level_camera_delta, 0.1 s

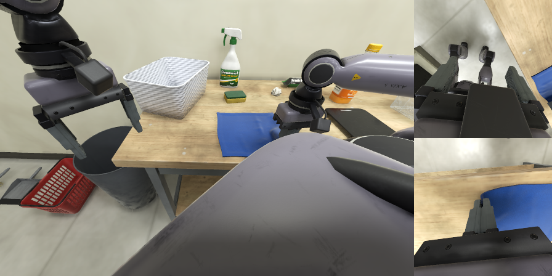R 229 305 306, 1 100 0, -100 1 -8, 4. L -188 189 207, 0 100 0, 73 0 68, 94. Camera 352, 0 68 73, 100 0 0

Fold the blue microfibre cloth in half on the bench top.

R463480497500500500496 L500500500
